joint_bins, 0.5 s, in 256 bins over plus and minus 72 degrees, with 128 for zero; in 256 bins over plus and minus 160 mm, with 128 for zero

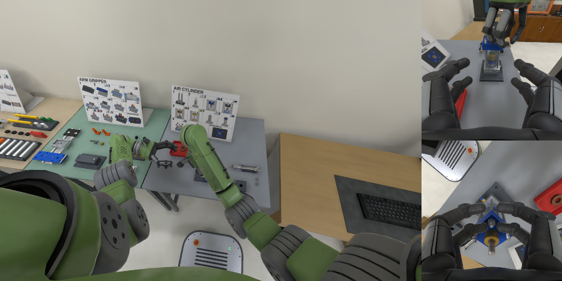R joints -43 16 20 80 112 157 108, 423 118 150, 0 0 -100, 69 73 0, 14, tips 18 -15 131, 18 15 130, -18 15 131, -18 -15 131. L joints 39 16 45 8 135 -165 42, 461 259 160, 0 -97 -26, -100 0 0, 72, tips 18 44 147, 18 -44 147, -18 -43 147, -18 44 146. Torso joints 811. Base. Camera 106 13 828, 58 8 -81, 14 -99 0

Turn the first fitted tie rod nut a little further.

128 128 127 128 129 127 129 26 128 130 128 128 126 128 128 126 128 128 130 128 128 128 128 128 128 128 128 145 128 128 128 128 128 128 128 128 128 128 128 128 128 128 128 128
